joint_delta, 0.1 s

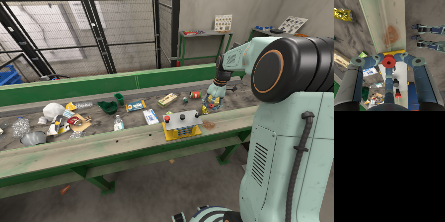R joints 19 22 88 3 63 -161, 487 -168 170, 0 1 -100, -76 65 1, 25, tips 0 -21 146, 18 10 145, -17 9 145. Torso joints 286. Base. Camera 51 192 639, 69 -16 -71, -22 -97 0

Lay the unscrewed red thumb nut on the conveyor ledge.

R563543442508517593485t500515494i482488490m517489490 B500500500
